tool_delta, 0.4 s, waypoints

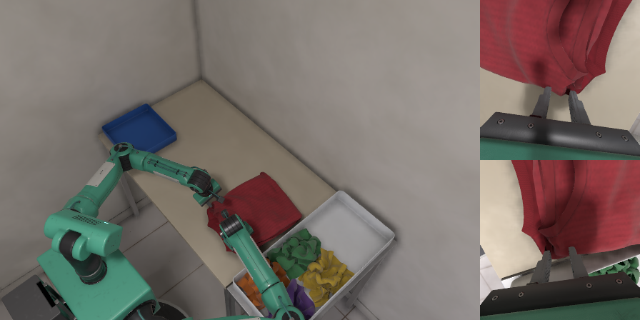R 13 1454 709, 20 97 16, 74 -26 62, 32. L -117 1453 906, 20 97 16, -74 26 -62, 32. Base. Camera 1543, 0 79 61, 100 0 0

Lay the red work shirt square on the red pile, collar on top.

R501493527500500500500 L500508527500500500500 B500500500
